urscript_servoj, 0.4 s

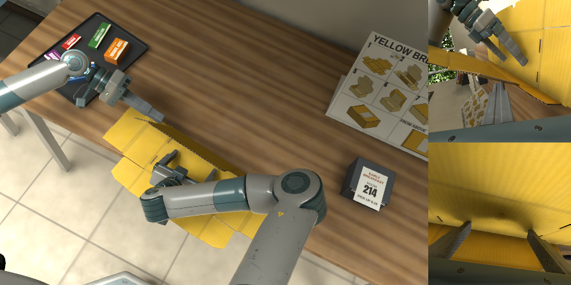R joints 85 10 -121 121 -156 94 -54, 589 -3 800, 77 -1 -63, 1 100 0, 120. L joints 50 47 -51 95 118 -60 29, 623 128 915, 5 -91 -42, -2 42 -91, 0. Torso joints 651. Base. Camera 165 -174 1861, 43 12 -89, 43 -90 9
servoj([1.4886, 0.1736, -2.1133, 2.1034, -2.7142, 1.6338, -0.9448]) # right
rq_move(16) # right
servoj([0.8806, 0.8254, -0.8866, 1.6627, 2.0663, -1.0407, 0.4986]) # left
rq_move(255) # left
set_torso([0.651])
set_base([0.000, 0.000, 0.0000])

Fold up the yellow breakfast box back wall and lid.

servoj([1.4881, 0.1790, -2.1105, 2.1012, -2.7031, 1.6197, -0.9490]) # right
servoj([0.9754, 0.7213, -0.9096, 1.4369, 2.0905, -1.1290, 0.4227]) # left
set_torso([0.648])
set_base([0.000, 0.000, 0.0002])
